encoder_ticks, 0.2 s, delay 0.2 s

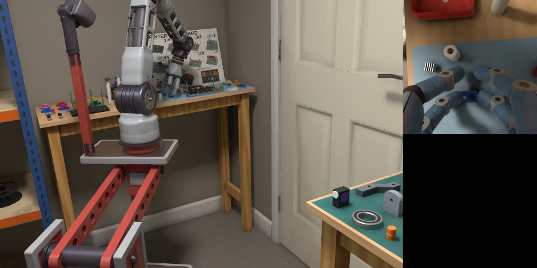R joints 13 17 118 18 63 -55, 713 -21 873, -20 33 -92, 85 52 1, 10, tips 18 -13 146, 18 13 146, -18 17 147, -18 -18 147. Torso joints 262. Base. Camera -1076 -506 1272, 93 17 -32, 16 -98 -6
2199,2236,3385,2256,2770,1418,10,18,-13,146,18,13,146,-18,17,147,-18,-18,147,262,0,0,2048

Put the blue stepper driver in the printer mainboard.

2199,2238,3386,2256,2769,1417,0,18,-7,146,18,5,146,-18,16,147,-18,-17,146,262,0,0,2048
